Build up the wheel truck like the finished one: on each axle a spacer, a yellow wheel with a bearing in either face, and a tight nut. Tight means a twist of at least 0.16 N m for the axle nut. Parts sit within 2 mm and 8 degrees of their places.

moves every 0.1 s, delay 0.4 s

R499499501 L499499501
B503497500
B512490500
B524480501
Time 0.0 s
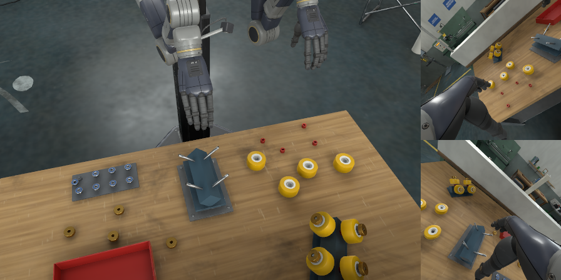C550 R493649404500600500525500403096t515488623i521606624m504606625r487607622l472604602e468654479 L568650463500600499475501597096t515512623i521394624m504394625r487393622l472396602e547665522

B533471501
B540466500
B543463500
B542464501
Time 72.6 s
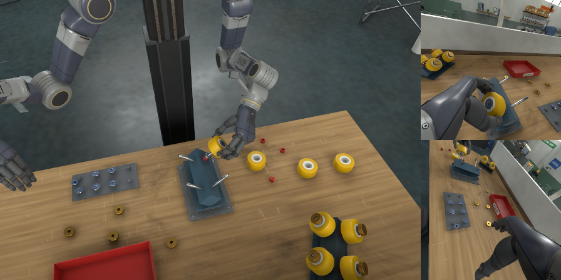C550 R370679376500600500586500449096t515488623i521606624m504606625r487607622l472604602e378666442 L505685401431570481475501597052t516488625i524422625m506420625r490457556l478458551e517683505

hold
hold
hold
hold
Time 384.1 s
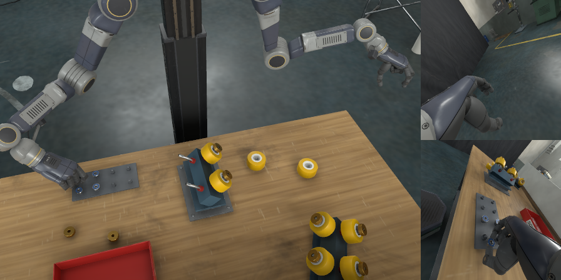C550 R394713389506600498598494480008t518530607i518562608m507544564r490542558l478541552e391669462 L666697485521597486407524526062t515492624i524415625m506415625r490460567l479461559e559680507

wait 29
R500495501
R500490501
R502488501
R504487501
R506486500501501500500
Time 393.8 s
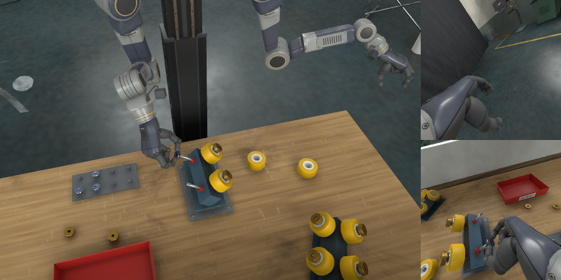C550 R476687394566575502473526407007t518531606i518562608m507544564r490542558l478541552e445682486 L666697485521597486407524526062t515492624i524415625m506415625r490460567l479461559e559680507

R501502502497502501500
hold
R500501501
R500502501
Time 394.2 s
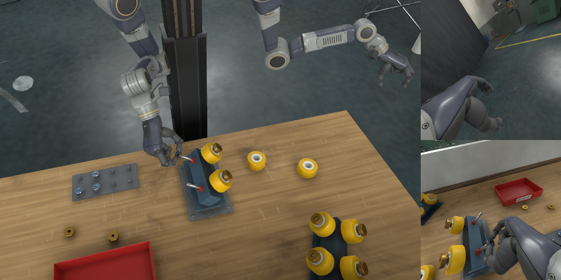C550 R476688395565576494468520407007t518531606i518562608m507544564r490542558l478541552e451679493 L666697485521597486407524526062t515492624i524415625m506415625r490460567l479461559e559680507

R501502502e506496505
R501502502
R502502502
R501502501
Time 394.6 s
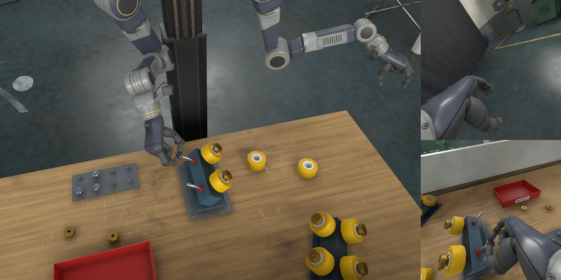C550 R477689395564577491467517407007t518531606i518562608m507544564r490542558l478541552e452678495 L666697485521597486407524526062t515492624i524415625m506415625r490460567l479461559e559680507

R500502501
hold
R499500501
hold
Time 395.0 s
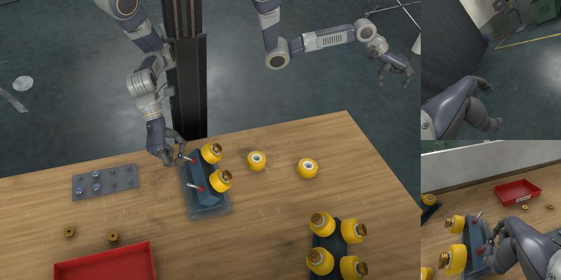C550 R478690395564577491467517407007t518531606i518562608m507544564r490542558l478541552e454677496 L666697485521597486407524526062t515492624i524415625m506415625r490460567l479461559e559680507

hold
hold
Rt500501499i500498499
Rt499500500i500499500
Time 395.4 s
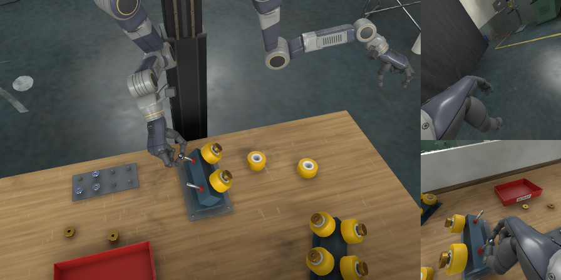C550 R478690395564576492467518407007t518531606i518562608m507544564r490542558l478541552e454677497 L666697485521597486407524526062t515492624i524415625m506415625r490460567l479461559e559680507

Rt500498500i500502500
Rt500497500i500503500
Rt500495501i500504500
Rt499493501i499507500m500499503r500500502l500500502
Rt499495500m500499506r500499504l500500503
Ri499504499m500499507l500499503
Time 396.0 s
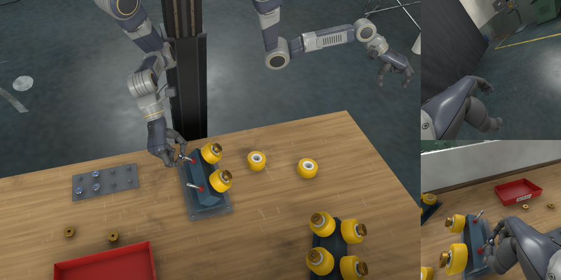C550 R478690395564576492467517407008t518530606i518563608m507544564r490542558l478541552e454677497 L666697485521597486407524526062t515492624i524415625m506415625r490460567l479461559e559680507

Rm500500506r500500504l500500503
Rm500500504r500500503l500500502
Rm500500503l500500502
Rr500500502
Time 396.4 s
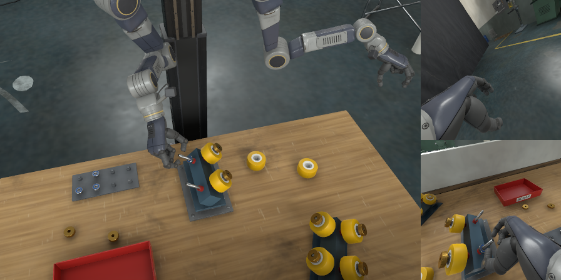C550 R478690395564576491467518407018t517523606i517570608m507543568r490541561l478541555e454677497 L666697485521597486407524526062t515492624i524415625m506415625r490460567l479461559e559680507

Rr500499502l501499503
Rl501499502
hold
R497498500
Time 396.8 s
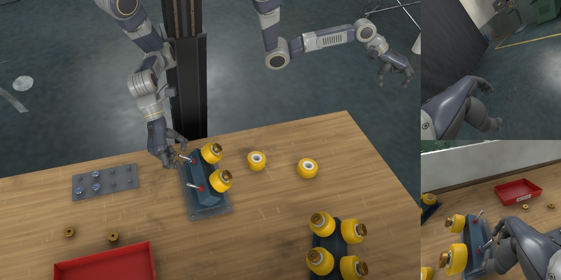C550 R478690395564576491467517407019t517523606i517571607m507543574r490541565l478540559e454677497 L666697485521597486407524526062t515492624i524415625m506415625r490460567l479461559e559680507

R493494500
R489490499
R486488497
R483486496t500498500i500502500
R479485495499498502500
R473487494499496506500t499496500i499504500
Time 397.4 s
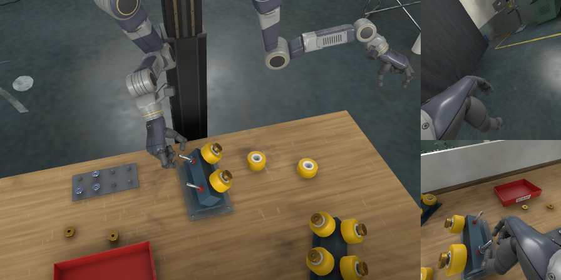C550 R477689395564577491467517407019t517523606i517571607m507543574r490540566l479539559e454677496 L666697485521597486407524526062t515492624i524415625m506415625r490460567l479461559e559680507

R467490493499494508500
R461493493499491510500t499496501i499504500
R458496494498490512500
R456499494498490513500t499496502i499504501
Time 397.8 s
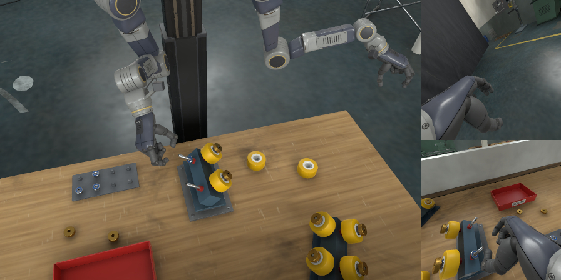C550 R469683393562578492468516407021t517521606i517572608m507543574r490540566l479539559e445682486 L666697485521597486407524526062t515492624i524415625m506415625r490460567l479461559e559680507

R456501493498490513500t500497501
R456503493498489514500t499496504i499504504
R455505493498489514500e474497489
R456506493498490514500t499497505i499504506
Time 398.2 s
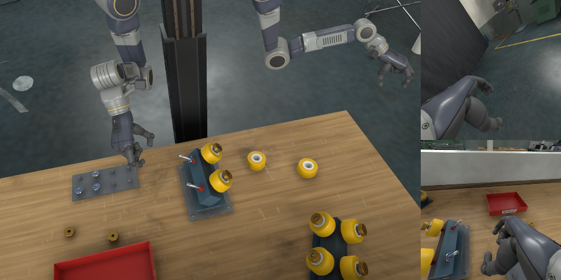C550 R451681390549587497479509403028t516517607i516577608m507543574r490540566l479539559e432684475 L666697485521597486407524526062t515492624i524415625m506415625r490460567l479461559e559680507

R456508493497490513500t500498503
R460511494498490513500t500496506i500503506
R464513496498491512500t500497504
R468514497498492510500
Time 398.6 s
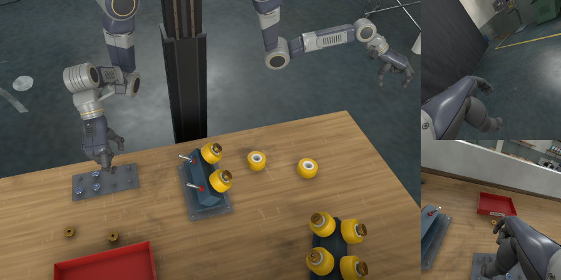C550 R431683386529596501494503400034t515513611i515581612m507543574r490540566l479539559e421682470 L666697485521597486407524526062t515492624i524415625m506415625r490460567l479461559e559680507

R473515497498493509500
R478515498499495508500
R483516499499496506500
R488514499
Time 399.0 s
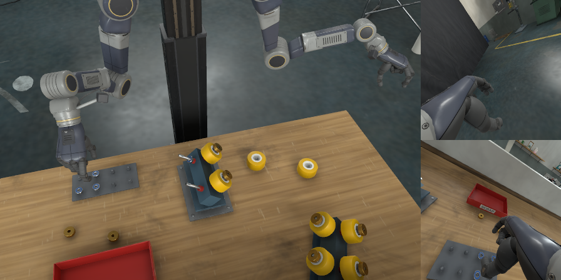C550 R413688383511599501508500400040t515509617i515585618m507543574r490540566l479539559e417682469 L666697485521597486407524526062t515492624i524415625m506415625r490460567l479461559e559680507

R493511501499499501500
R496506502
R497502501
hold
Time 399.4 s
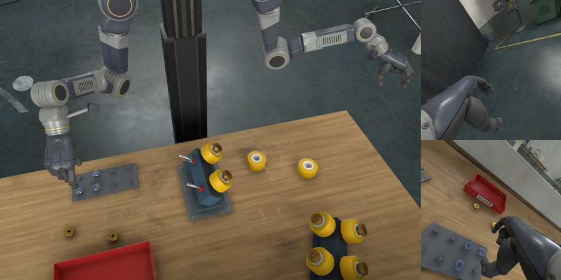C550 R404695382500600500516500401040t515509617i515585618m507543574r490540566l479539559e417682470 L666697485521597486407524526062t515492624i524415625m506415625r490460567l479461559e559680507

hold
hold
hold
hold
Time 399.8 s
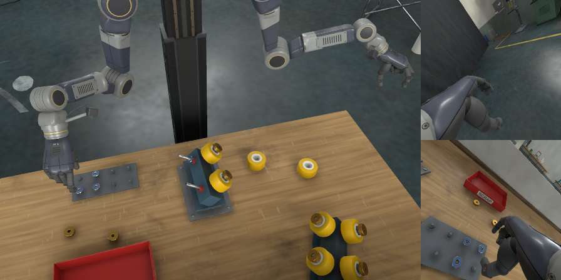C550 R402697382500600499517499401040t515509617i515585618m507543574r490540566l479539559e418682471 L666697485521597486407524526062t515492624i524415625m506415625r490460567l479461559e559680507

R500499501
hold
R500500501
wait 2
Ri500501500
Rt500498502i501503502m499500504
Rt502492506i503510506m499505523
Rt501486506i506514506m498529544
Rt499484504i506515503m499552544
Rt500489501i506508501m500552527
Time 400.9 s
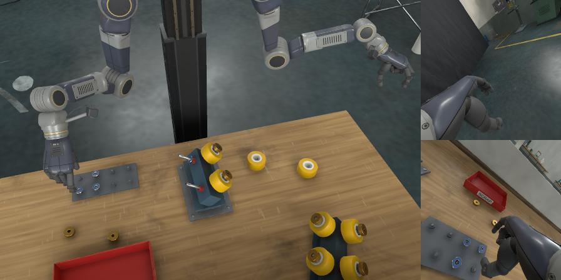C550 R402697382500600499517499401040t515509617i515585618m507543574r490540566l479539559e418682471 L666697485521597486407524526062t515492624i524415625m506415625r490460567l479461559e559680507

Rt502494500i504504500m503536507
Rt500496500i502502500m502518501
Rm501509500
hold
